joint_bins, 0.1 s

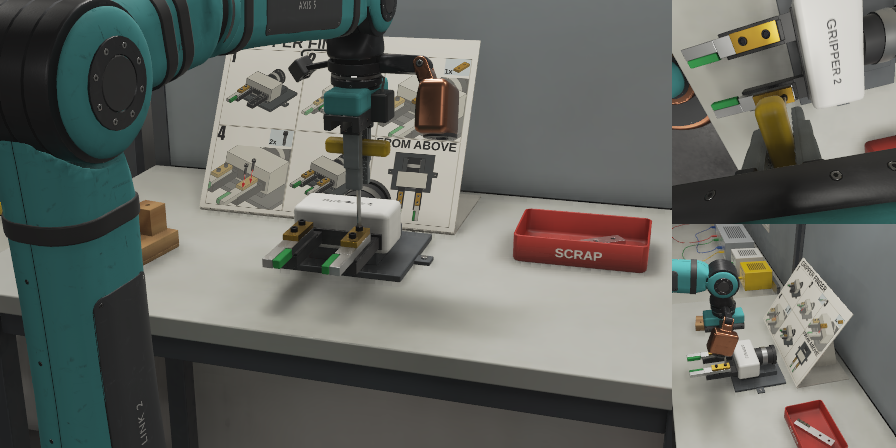R joints 10 -9 104 0 84 86, 562 -93 148, 0 0 -100, 99 -11 0, 17. Base. Camera -666 -395 536, 91 25 -34, 26 -97 -2

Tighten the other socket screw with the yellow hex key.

128 128 128 128 127 168 0 128 128 128
